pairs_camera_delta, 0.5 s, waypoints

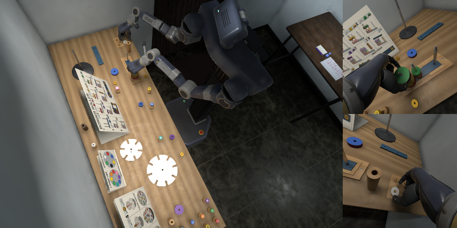R -356 -576 1612, -9 50 86, -96 18 -20, 25, tips 15 19 124, 15 75 125, 6 43 74, -10 40 66, -21 39 59. L -258 -310 1461, -18 18 97, 94 -26 22, 33, tips 16 -14 124, 15 -78 125, 6 -45 63, -10 -43 56, -22 -42 51. Base. Camera 1393, 13 -35 -93

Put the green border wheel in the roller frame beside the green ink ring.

R: position x=+0 y=+0 z=+0 rotation rx=+0.1 ry=+0.0 rz=-0.2 grip=+1 thumb thumb_x=+0 thumb_y=+0 thumb_z=+0 index index_x=+0 index_y=-1 index_z=+0 middle middle_x=+0 middle_y=+0 middle_z=+0 ring ring_x=+0 ring_y=+0 ring_z=+0 little little_x=+1 little_y=+0 little_z=-1 | L: position x=-4 y=+13 z=+32 rotation rx=+0.0 ry=+0.1 rz=+0.4 grip=-15 thumb thumb_x=+0 thumb_y=-9 thumb_z=-1 index index_x=+1 index_y=+8 index_z=-1 middle middle_x=+0 middle_y=+1 middle_z=+1 ring ring_x=+0 ring_y=+1 ring_z=+0 little little_x=+0 little_y=+0 little_z=+0 | base forward=+0 left=+0 turn_left=+0.0
